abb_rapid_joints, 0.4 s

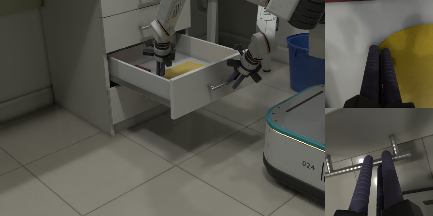R joints 100 -14 59 111 -94 -95 134, 415 164 41, 59 0 -81, 41 -87 29, 21. L joints 114 21 16 82 -24 -25 29, 731 258 16, 27 -15 -95, 16 -97 20, 8. Torso joints 237. Camera -686 1483 789, 68 -58 -45, -67 -74 -4
T_ROB_R: MoveAbsJ [100.0,-14.2,59.2,111.0,-94.4,-94.7,134.0], vmax, fine, tool0;
T_ROB_R: g_MoveTo 20.6;
T_ROB_L: MoveAbsJ [114.4,20.7,16.3,81.6,-23.7,-25.3,29.3], vmax, fine, tool0;
T_ROB_L: g_MoveTo 8.5;
Set_torso [237.3];

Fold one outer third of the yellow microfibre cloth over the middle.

T_ROB_R: MoveAbsJ [100.0,-14.2,59.1,111.1,-94.3,-94.8,134.1], vmax, fine, tool0;
T_ROB_R: g_MoveTo 0.0;
T_ROB_L: MoveAbsJ [115.2,21.7,18.4,83.3,-34.2,-26.4,39.0], vmax, fine, tool0;
T_ROB_L: g_MoveTo 4.2;
